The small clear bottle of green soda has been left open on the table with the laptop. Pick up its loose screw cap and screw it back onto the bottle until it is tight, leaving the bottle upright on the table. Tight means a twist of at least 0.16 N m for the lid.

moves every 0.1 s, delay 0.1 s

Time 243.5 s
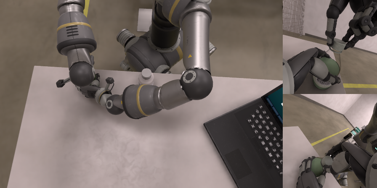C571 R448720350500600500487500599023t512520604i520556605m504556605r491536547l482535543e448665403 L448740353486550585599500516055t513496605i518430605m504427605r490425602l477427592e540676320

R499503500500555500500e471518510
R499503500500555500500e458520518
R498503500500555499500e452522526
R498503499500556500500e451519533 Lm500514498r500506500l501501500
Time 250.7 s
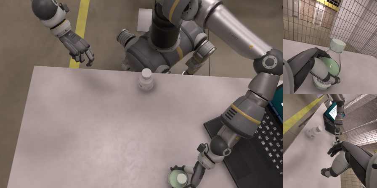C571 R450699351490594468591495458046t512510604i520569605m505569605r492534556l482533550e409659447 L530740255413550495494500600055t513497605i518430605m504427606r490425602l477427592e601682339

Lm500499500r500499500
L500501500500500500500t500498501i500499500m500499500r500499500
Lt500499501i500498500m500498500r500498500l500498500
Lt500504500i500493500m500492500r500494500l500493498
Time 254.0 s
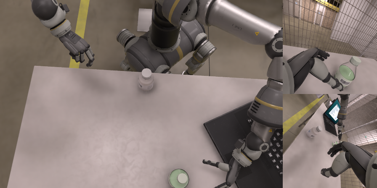C571 R450699351490594468591495458046t512510604i520569605m505569605r492534556l482533550e409660447 L556728256413550495494500600080t513511603i518411604m503410605r489410603l476412586e604666346

hold
hold
hold
hold
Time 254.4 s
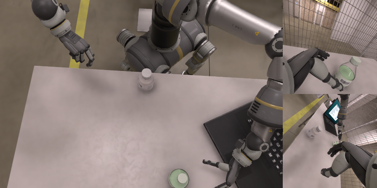C571 R450699351490594468591495458046t512510604i520569605m505569605r492534556l482533550e409660447 L556728256413550495494500600080t513511603i518411604m503410605r489410603l476412586e604666346

hold
hold
hold
hold
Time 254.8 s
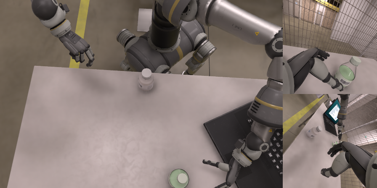C571 R450699351490594468591495458046t512510604i520569605m505569605r492534556l482533550e409660447 L556728256413550495494500600080t513511603i518411604m503410605r489410603l476412586e604666346

done
